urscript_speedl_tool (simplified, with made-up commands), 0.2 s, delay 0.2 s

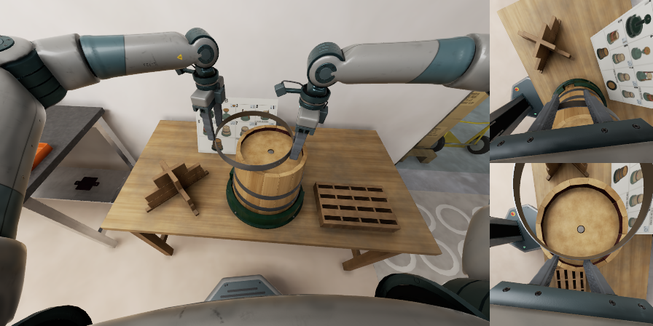R 164 438 405, -2 100 0, 29 1 96, 61. L -103 435 488, 1 100 0, 29 0 96, 61. Base. Head -5 52. Camera 786, 0 79 62, 100 0 0

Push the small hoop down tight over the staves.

right: speedl(in_tool([-0.034, 0.014, 0.044, 0.00, 0.01, -0.05]), a=5)
right: rq_move(134)
left: speedl(in_tool([-0.028, -0.002, 0.054, -0.01, -0.01, -0.05]), a=5)
left: rq_move(135)
set_base([0.000, 0.000, 0.00])
set_head([0.00, 0.00])
